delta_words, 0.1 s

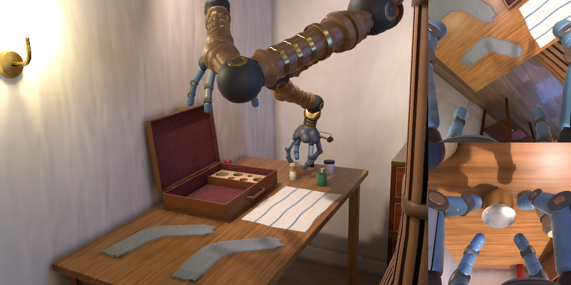R 379 637 2082, -19 97 12, -96 -16 -23, 81, tips 0 -50 179, 50 0 179, 0 50 179, -50 0 179. L 13 234 1450, 0 100 0, 40 0 92, 195, tips 0 110 179, 110 0 179, 0 -110 179, -110 0 179. Base. Camera 1484, -1 25 97, 100 5 0

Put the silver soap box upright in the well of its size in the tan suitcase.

R down 21 near 1 tipaway 0 open 1t500500500i500500500m500500500r500500500 L right 0 tipaway 0 B500500500
